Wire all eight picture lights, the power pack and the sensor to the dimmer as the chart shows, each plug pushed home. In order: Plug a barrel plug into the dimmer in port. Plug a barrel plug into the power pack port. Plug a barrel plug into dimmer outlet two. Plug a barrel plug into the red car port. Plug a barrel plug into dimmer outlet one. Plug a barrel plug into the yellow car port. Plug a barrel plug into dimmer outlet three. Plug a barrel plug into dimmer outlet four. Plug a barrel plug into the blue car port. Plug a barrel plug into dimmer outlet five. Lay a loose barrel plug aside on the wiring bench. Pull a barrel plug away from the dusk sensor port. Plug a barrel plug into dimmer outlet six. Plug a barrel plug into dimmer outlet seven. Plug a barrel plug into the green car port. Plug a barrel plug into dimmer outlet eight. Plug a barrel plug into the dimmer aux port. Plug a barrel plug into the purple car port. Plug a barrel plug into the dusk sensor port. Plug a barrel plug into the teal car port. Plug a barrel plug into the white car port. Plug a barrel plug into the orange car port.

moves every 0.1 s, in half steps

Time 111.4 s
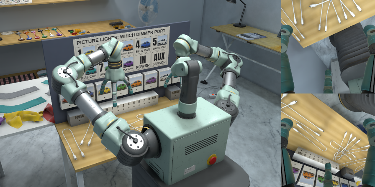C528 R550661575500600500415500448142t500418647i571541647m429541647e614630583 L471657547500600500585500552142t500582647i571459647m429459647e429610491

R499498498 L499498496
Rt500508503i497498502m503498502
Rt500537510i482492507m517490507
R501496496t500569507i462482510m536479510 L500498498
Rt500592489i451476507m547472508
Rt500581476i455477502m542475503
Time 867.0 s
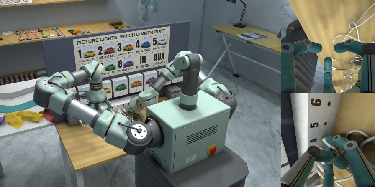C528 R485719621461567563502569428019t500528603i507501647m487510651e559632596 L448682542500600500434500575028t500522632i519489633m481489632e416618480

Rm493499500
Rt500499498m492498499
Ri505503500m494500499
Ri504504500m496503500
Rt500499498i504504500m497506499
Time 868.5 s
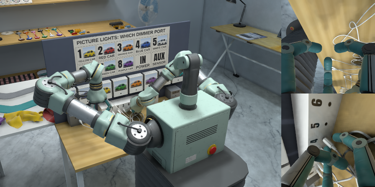C528 R485719621461567563502570428029t500529602i518509647m483508646e559632596 L448682542500600500434500575028t500522632i519489633m481489632e415618480

R503496495494490499500m498503501e524510510
R504498491490484498500m500502500e542516516
R507500489486480497500i500501500e551524520
R505498489486478497500e551524518
R505496489487478495500
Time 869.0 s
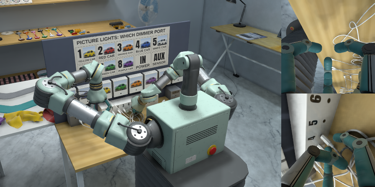C528 R485719619456572554512564424032t500529602i518510647m482511647e567635599 L448682542500600500434500575028t500522632i519489633m481489632e416618480

R505500489489480495500
R502498490491482496500e523508507
hold
hold
hold
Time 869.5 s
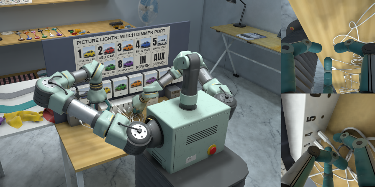C528 R485720617452576544523559422032t500529602i518510647m482511647e572636601 L448682542499600500434500575028t500522632i519489633m481489632e416618480

hold
hold
R504494499
R508492502
hold
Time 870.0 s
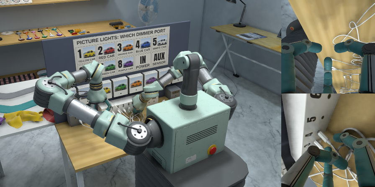C528 R486719617452576544522559422031t500529602i518510647m482511647e572636601 L448682542500600500434500575028t500522632i519489633m481489632e416618480

hold
R502496499
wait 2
Ri490495500m509494501
hold
Ri490494499m510494499
